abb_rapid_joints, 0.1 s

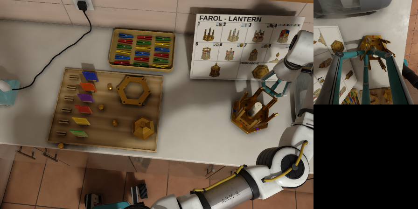R joints 74 81 -65 48 -101 96 19, 416 -762 1071, -4 -3 -100, -61 80 0, 0, tips 0 -9 198, 4 3 199, -4 3 198. Torso joints 465. Base. Camera 63 -264 2041, 36 -6 -93, -16 -99 0
MoveAbsJ [74.2,80.7,-64.8,48.0,-101.2,96.1,18.8], vmax, fine, tool0;
g_MoveTo 0.0;
Set_thumb [0.0,-8.6,198.4];
Set_index [3.7,3.0,198.6];
Set_middle [-4.5,3.2,198.0];
Set_torso [465.2];
Set_base [0.0,0.0,0.0];

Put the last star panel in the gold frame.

MoveAbsJ [72.7,81.5,-64.7,47.6,-98.6,94.5,17.9], vmax, fine, tool0;
g_MoveTo 5.1;
Set_thumb [0.0,3.6,194.0];
Set_index [-11.1,-6.3,191.7];
Set_middle [9.6,-5.1,191.7];
Set_base [0.0,-0.1,0.0];
